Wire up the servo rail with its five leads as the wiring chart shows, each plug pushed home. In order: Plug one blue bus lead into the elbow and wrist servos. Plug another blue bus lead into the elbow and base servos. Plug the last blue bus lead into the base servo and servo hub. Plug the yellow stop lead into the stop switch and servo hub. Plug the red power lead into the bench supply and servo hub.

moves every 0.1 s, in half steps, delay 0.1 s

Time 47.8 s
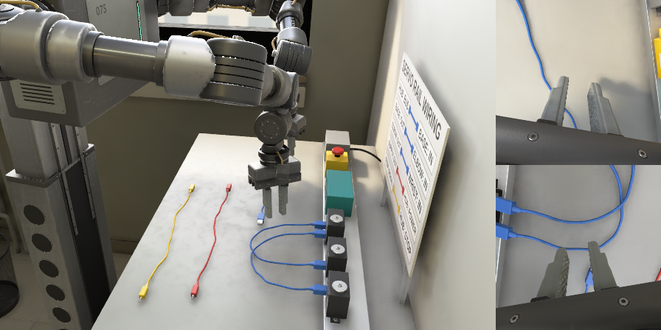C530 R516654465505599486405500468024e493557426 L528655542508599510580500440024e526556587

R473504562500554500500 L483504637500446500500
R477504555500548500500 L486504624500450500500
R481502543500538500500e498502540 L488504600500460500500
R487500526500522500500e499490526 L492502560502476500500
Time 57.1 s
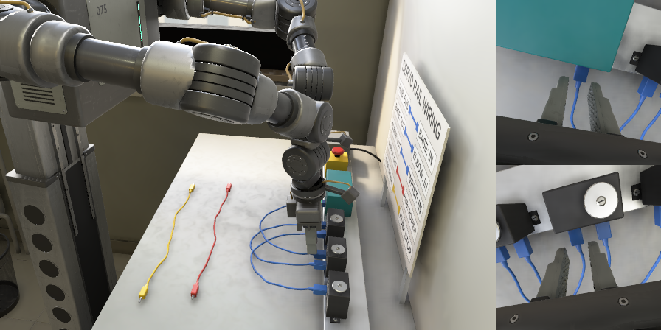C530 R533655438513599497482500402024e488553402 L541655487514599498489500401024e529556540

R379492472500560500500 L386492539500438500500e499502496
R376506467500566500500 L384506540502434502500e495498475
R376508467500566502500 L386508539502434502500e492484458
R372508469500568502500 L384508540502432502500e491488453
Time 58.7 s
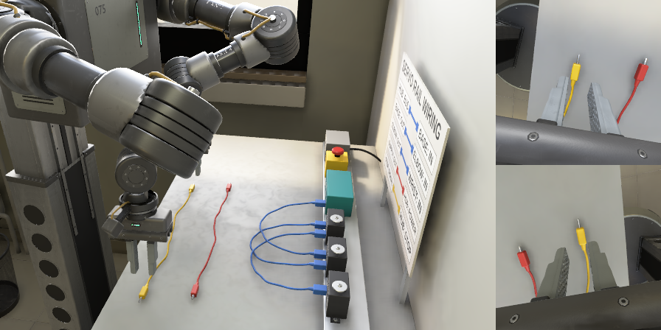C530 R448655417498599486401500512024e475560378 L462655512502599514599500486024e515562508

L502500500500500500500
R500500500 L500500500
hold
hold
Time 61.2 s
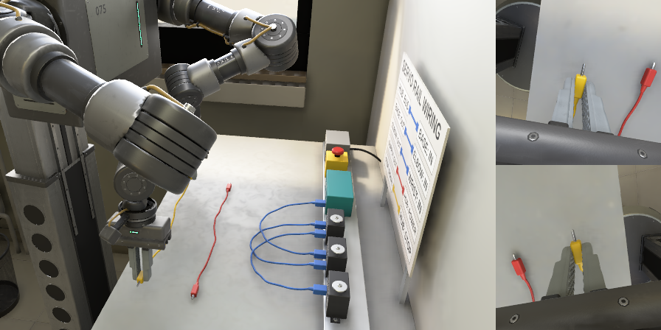C530 R448658417498599486401500515010e473564377 L462657513502599513599500486010e515566510

hold
hold
hold
B500500504
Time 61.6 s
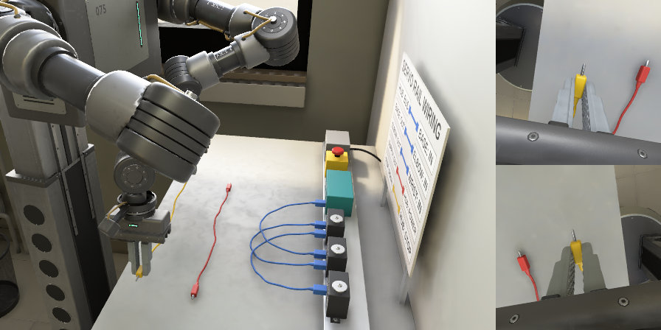C530 R448655416497599486401499515010e474560377 L462655513502599514599500486010e515562508

B500500517
B500500535
R502500502 B500500551
L501502504 B500500562
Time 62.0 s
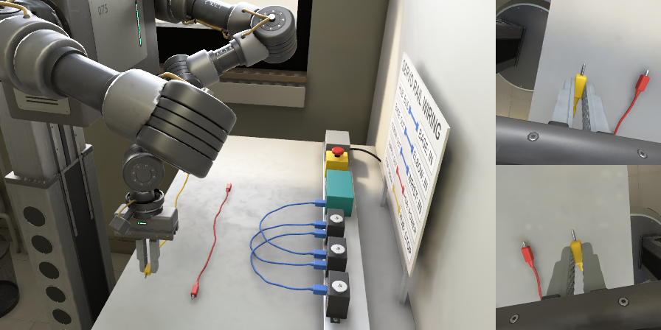C530 R453655419498599486400500509010e480560381 L461655516501599514600500493010e515562514

R501500504 B500500568
B500500566
B500500557
L498498499 B500500544
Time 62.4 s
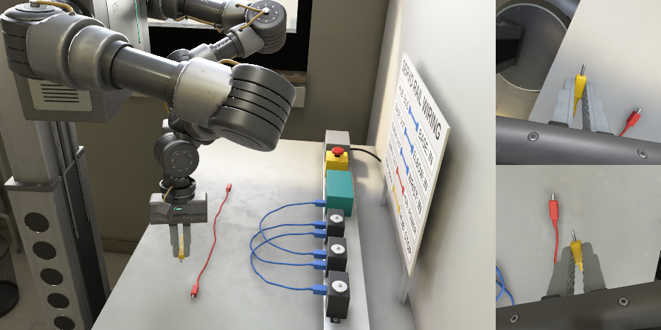C530 R468655431501599486400499490010e501560398 L457655528498599514599500511010e511563534

B500500526
R499500497
hold
hold
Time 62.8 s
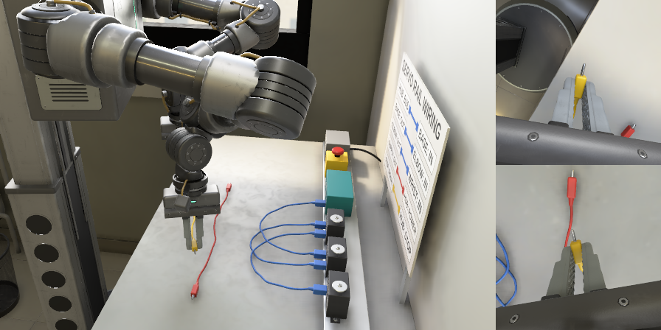C530 R472655436502599486401499484010e509560407 L455655532497599514598500518010e507563544

L501500498
hold
hold
hold
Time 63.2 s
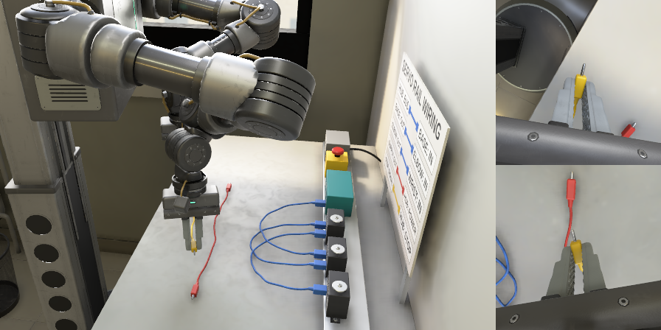C530 R472655435502599486401499484010e509560406 L455655531497599514598500518010e507562544

R498500499
hold
hold
hold
R516488516498492499500e510478531 L522488501502514497500
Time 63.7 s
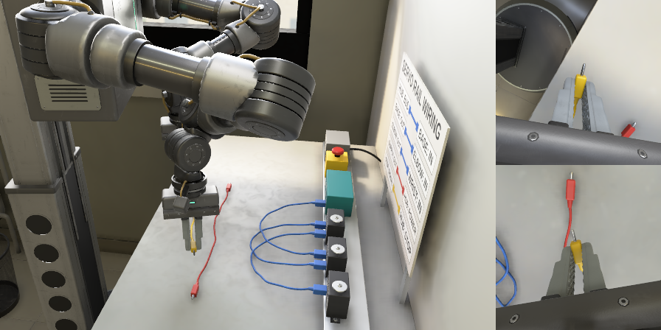C530 R472655435502599486401500484010e509561406 L455655531498599514598500518010e508562544

R535476531496480495500e524452568 L549476502505530496500
R559460554493468492500e532428598 L582460505509548491500e506410497
R573452566490460490500e524424600 L601452508510560490500e507396504
R584446575490456490500e515420596 L611446510511568488500e503400511
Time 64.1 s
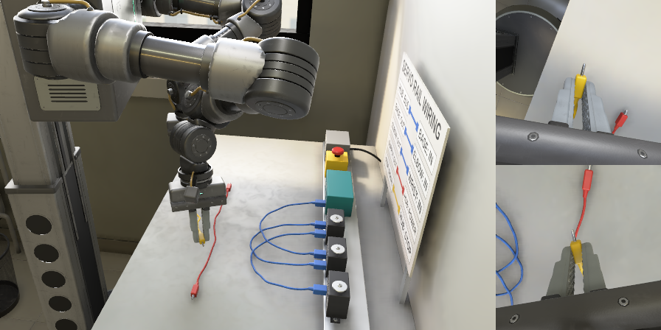C530 R477652440506599484404502473010e513553417 L463651531503599517600497501010e509555544

R586446571488454489500e506410592 L613450511511568488500e508424539
R588456568488452489500e500422582 L616460514511570488500e503444548
R589464566489452487500e496442564 L617466520511570488500e505454560
R590486564489450487500e497476546 L619484525512570486500e509476569
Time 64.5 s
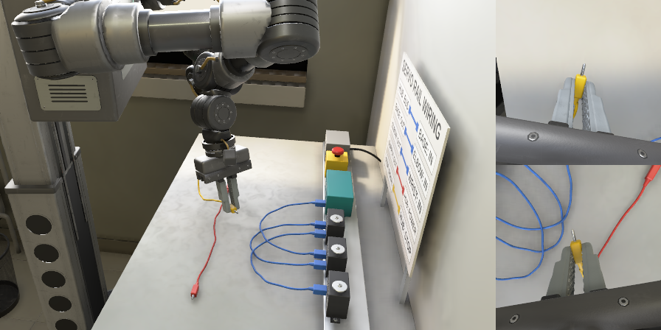C530 R494642454519596481417505445010e514537435 L485642534518596519590492457010e510538550

R591502562489450487500 L619500525512570486500e507496577
R592520565489450487500 L617516520512570486500e507512582
R588536572491452488500 L616528510511570488500e505536594
R588550581491452488500 L613544499511570488500e501558592
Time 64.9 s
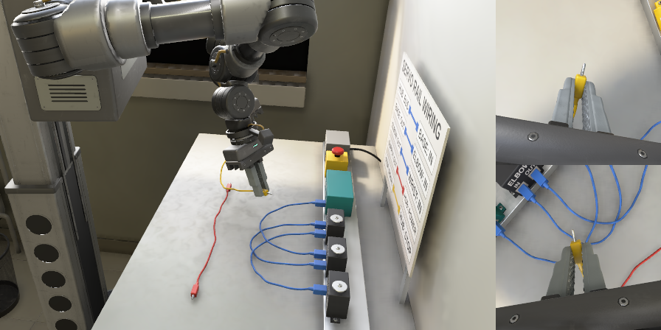C530 R511641467532593482440505421010e514535443 L508641538534593515560491421010e511536564

R585560586490454490500e499568543 L608558491510570487500e495572591
R582562591491456488500e496572544 L606564483510570487500e493580583
R575556588492462489500e495578534 L600562478510566487500e487580573
R559546574494468490500e493566528 L582552477509554489500e488566550
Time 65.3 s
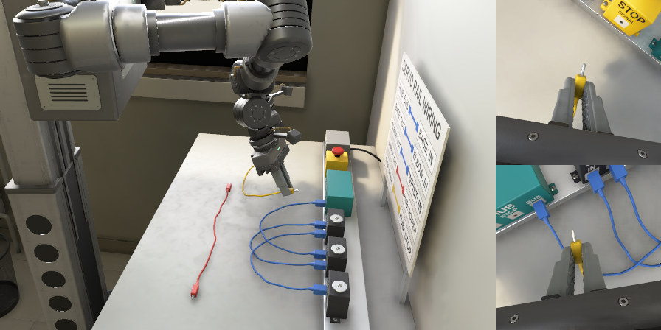C530 R527651483543589487466502406010e513546452 L529650537545589504518495402010e510548581

R543534558497478494500e493554517 L560538479505542491500e489550533
R527522538498486495500e495540509 L536524481501526494500e493532521
R516514525499492497500e496530503 L519514486500516496500e494526515
R508506514 L506510490501508498500e497518505
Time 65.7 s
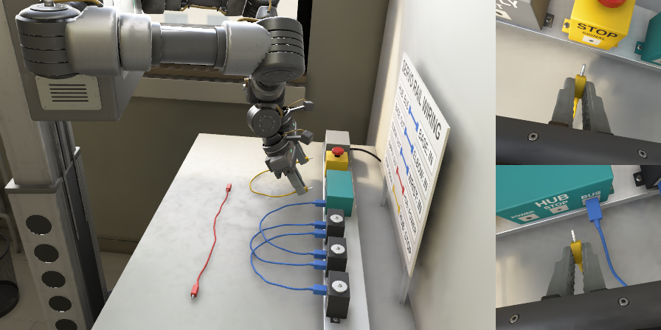C530 R537658495549587491482500402010e512557457 L542658534549587494489500401010e508558588

R502504505500498500500
hold
L498500499
hold
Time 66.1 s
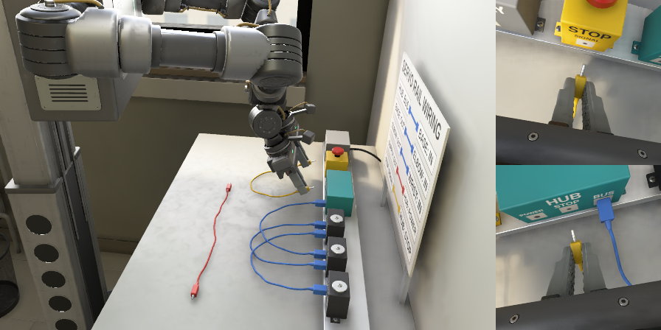C530 R538659497549587492485500401010e512559457 L543659533550587493485500401010e508560588

hold
R503502499502500508500 L502502501500500509500
R504504500504500518500 L504504500501500519500
R507504499504500525500 L507504499504500525500
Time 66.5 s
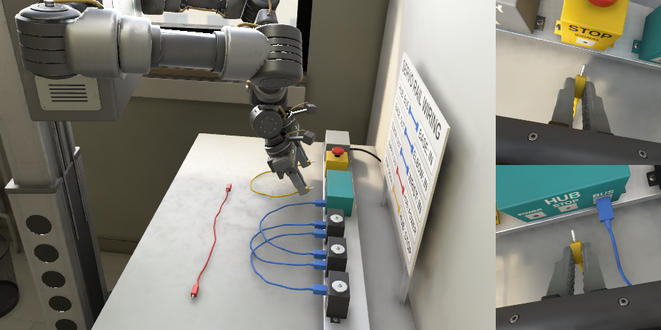C530 R538660497547588493485500401010e512559456 L543660533547588493485500401010e508560588

R507506499505498528500 L505506498507500529500
R507506499507498529500 L505506498506500531500
R507504499507500529500 L507504499504500530500
R505504498505500528500 L506502501503500527500
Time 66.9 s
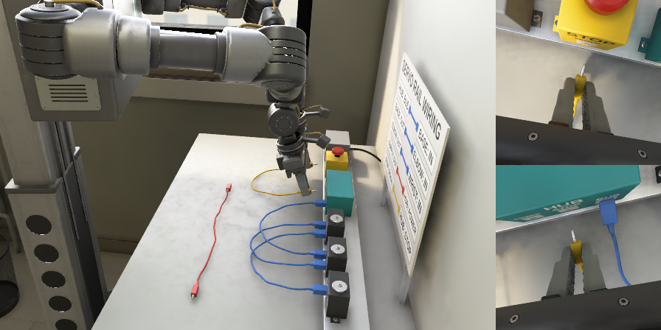C530 R539661497530595496485500401010e513558452 L544661533529596496485500401010e509558584

R506504501502500524500 L506502501502500524500
R507504499502500517500 L507502499502500517500
R509502500503500511500 L507502499502500513500
R510500499502500505500 L510500499
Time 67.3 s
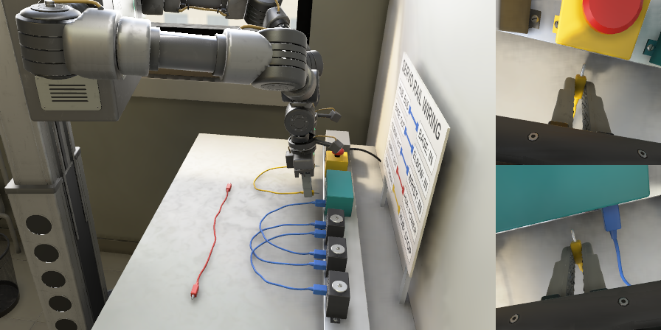C530 R541662497516599498485500401010e513559451 L546662533515599497485499401010e510558580

R511500497 L512500500
R511500497 L513500498
R513500498 L513500498
R513500498 L513500498
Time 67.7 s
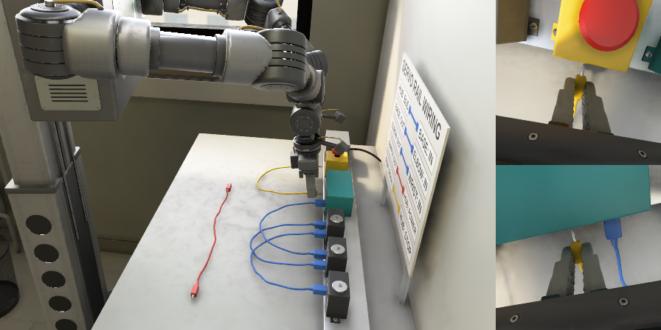C530 R543662496514599498485500401010e513559451 L548662532513599497485499401010e510559577

R513500498 L513500498
R517500498 L516500495
R523498497 L523498497
R532498495 L532500495
